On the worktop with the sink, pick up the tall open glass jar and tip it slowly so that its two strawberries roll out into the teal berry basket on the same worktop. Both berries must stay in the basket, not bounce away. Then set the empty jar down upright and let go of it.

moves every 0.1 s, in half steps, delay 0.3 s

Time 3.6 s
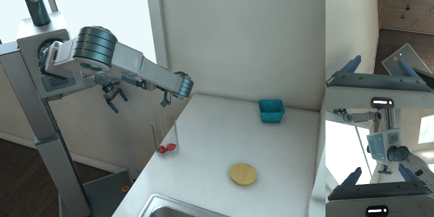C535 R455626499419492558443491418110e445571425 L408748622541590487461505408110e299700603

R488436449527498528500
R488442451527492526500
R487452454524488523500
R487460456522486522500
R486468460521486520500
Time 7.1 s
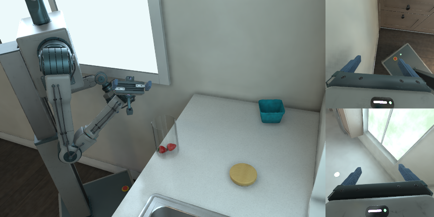C535 R458630478536440428593527524110e365709493 L408748622541590487461505408110e299699603

R497646540553430533500
R495646530557450540500
R494642520558470544500
R502632508555490549500
R509624502550506554500
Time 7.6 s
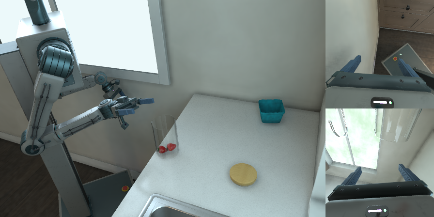C535 R461663488583472452553518583110e330695493 L408748622541590487461505408110e299699603

R513612503548518563500
R513602511543522570500
R508578517534520566500
R502554518523514554500
R498528511512508534500
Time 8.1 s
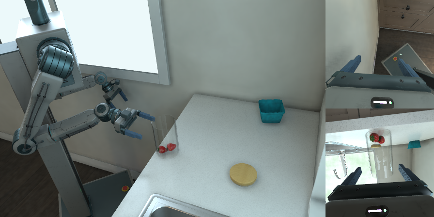C535 R462693490587524457545498589110e328693492 L408748622541590487461505408110e299699603

hold
hold
hold
hold
hold
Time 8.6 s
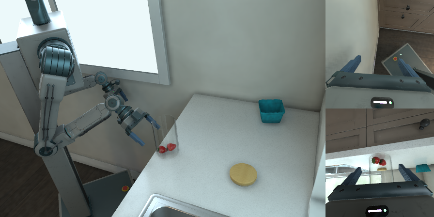C535 R463705493567560456554501584110e344703496 L408748622541590487461505408110e299699603

hold
R501500498
R503500495
hold
hold
hold
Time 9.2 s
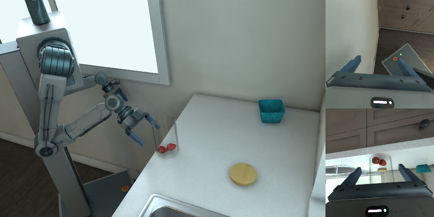C535 R463705493567560456555501584110e344703496 L408748622541590487461505408110e299699603

hold
R518494490499500496500
R536492479496500493500
R552490467492500485500
R557492464490500484500
R553494465493500487500
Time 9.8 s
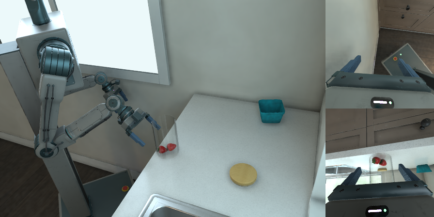C535 R464704492567559456555500584110e346703493 L408748622541590487461505408110e299699603

R548494470496500493500
R539498474
R532498480500500498460
R520498487500500500460
R509498494500500500460
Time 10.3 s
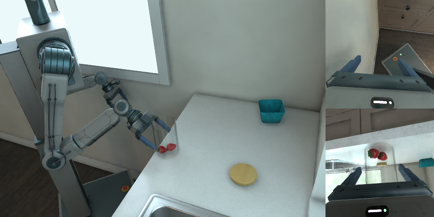C535 R476703484572551453555500584110e358705475 L408748622541590487461505408110e299699603

hold
R498498500500500500460
R498498500500500500490
R498498500500500500490
R498498500500500500490
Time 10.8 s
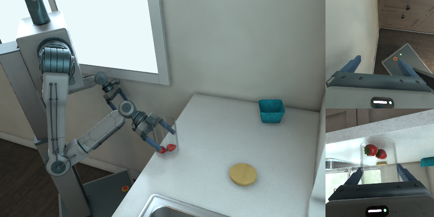C535 R481703481573550453555500584099e365704468 L408748622541590487461505408110e299699603

hold
hold
hold
hold
hold
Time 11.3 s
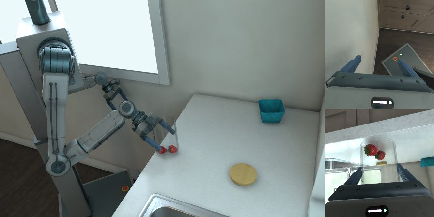C535 R481703481573550453555500584099e365704468 L408748622541590487461505408110e299699603

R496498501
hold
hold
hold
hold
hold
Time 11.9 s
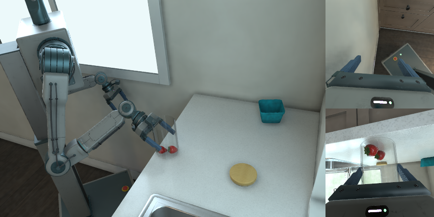C535 R480703481573550453555500584099e364704468 L408748622541590487461505408110e299699603

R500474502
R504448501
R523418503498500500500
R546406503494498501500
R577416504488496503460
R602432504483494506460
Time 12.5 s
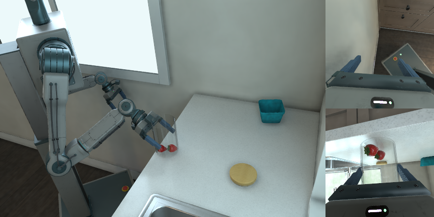C535 R481700482573550453555500584100e367705467 L408748622541590487461505408110e299699603

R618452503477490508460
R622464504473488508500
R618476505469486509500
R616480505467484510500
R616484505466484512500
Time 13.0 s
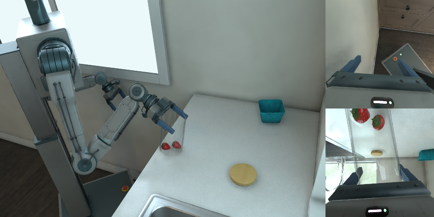C535 R498683482573548451551510585103e395707469 L408748622541590487461505408110e299699603

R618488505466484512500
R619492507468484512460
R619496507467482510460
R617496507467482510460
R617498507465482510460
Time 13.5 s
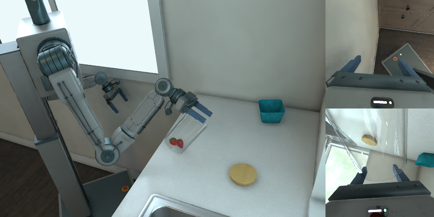C535 R526679483574542448539536585065e418704477 L408748622541590487461505408110e299699603

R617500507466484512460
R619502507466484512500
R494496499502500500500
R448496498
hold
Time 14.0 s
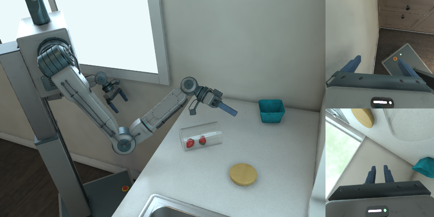C535 R554679484577536447525560576022e435698485 L408748622541590487461505408110e299699603

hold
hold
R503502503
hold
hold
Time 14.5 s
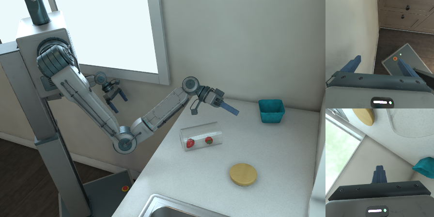C535 R553678483577536447525559576000e435698484 L407748622542590487461505408110e298699602

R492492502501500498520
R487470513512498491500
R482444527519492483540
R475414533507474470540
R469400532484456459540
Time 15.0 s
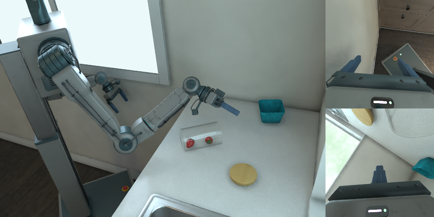C535 R553678484577536447525559577000e435698485 L408748622541590487461505408110e299699603

R467406524456446455540
R469422518438444457540
R475442514427444460540
R481458517423442463526
R484472520424436467500
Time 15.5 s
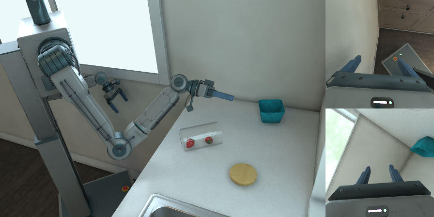C535 R548661490593515466520557579065e427700475 L408748622541590487461505408110e299699603

R487482522428432472500
R487490522435432477500
R486498518444434480500
R487500515457444484500
R489502513467456489500
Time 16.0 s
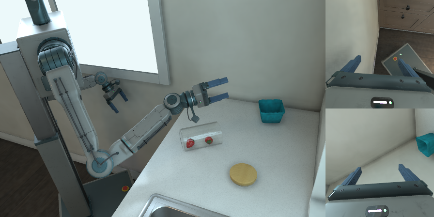C535 R544652494596481521510592539110e416685437 L408748622541590487461505408110e299699603

R490502511475464491500
R492502508478468493500
R489502507477464491500
R483504508469454489500
R478510509465448490500
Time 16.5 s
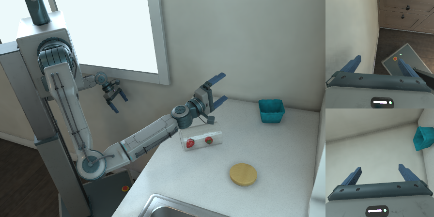C535 R542653497580483558510598515110e418673426 L408748622541590487461505408110e299699603

R475512508463452492500
R479512507470462495500
R486504503481478496500
hold
hold
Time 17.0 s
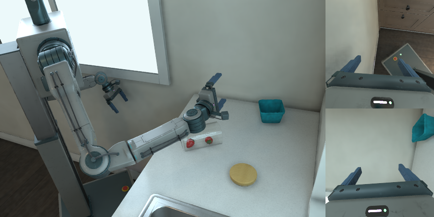C535 R539655499555495584515599496110e424667424 L408748622541590487461505408110e299699603

hold
hold
R497498503
R497496505
hold
R497494503
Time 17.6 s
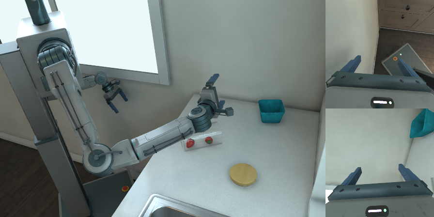C535 R538656499546502589517598489110e426667425 L408748622541590487461505408110e299699603

hold
hold
hold
R491506504484492500500
R487518507465484500500
R481528507447478500500
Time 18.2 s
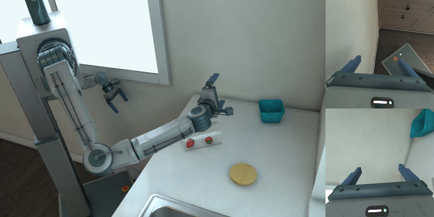C535 R538656499546502589517598489110e426667425 L408748622541590487461505408110e299699603

R478534503434478501500
R474538496429482503500
R471540489426490501500
R463544482426496501500
R456548478426500499500
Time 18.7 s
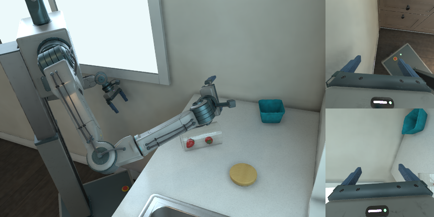C535 R535662500534533588520589459110e432664426 L408748622541590487461505408110e299699603

R446554472425502497500
R438558465425504495500
R431566459426508493500
R426566456428510492500
R431560459438510492500
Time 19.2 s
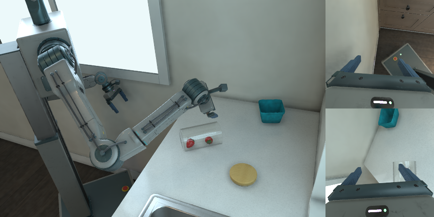C535 R527672496532573561520557420110e433663426 L408748622541590487461505408110e299699603

R443546466453508493500
R464526480472504496500
R484510492487502499500
hold
hold
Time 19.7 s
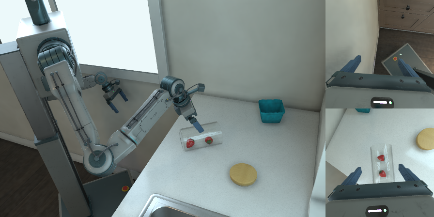C535 R511687487540591513515507401110e424670426 L408748622541590487461505408110e299699603

hold
R502514508500498500500
R509532510
R517550512498496500500
R523558511
